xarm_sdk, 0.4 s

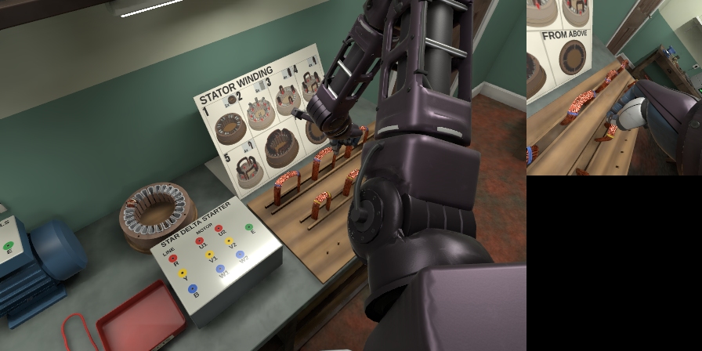R 29 -551 145, 1 1 -100, -71 -70 -1, 0, tips 12 35 104, 14 42 105, 5 38 53, -8 36 47, -18 35 42. Base. Camera 210 4 674, 1 -67 -74, -100 3 -4
arm.set_servo_cartesian([28.8, -551.5, 144.9, -179.5, -0.1, -45.4])
arm.set_gripper_position(0)
arm.move_thumb(11.7, 35.0, 103.9)
arm.move_index(14.3, 41.8, 105.1)
arm.move_middle(5.3, 37.5, 52.6)
arm.move_ring(-8.1, 36.0, 46.8)
arm.move_little(-18.2, 35.2, 42.4)
base.move(0.0, 0.0, 0.0)

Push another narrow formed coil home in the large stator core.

arm.set_servo_cartesian([-27.2, -560.9, 145.1, -179.6, 0.0, -62.0])
arm.move_thumb(14.6, 49.2, 98.0)
arm.move_index(17.0, 26.8, 98.4)
arm.move_middle(5.3, 37.0, 53.0)
arm.move_ring(-8.2, 35.8, 47.0)
arm.move_little(-17.7, 34.5, 43.0)
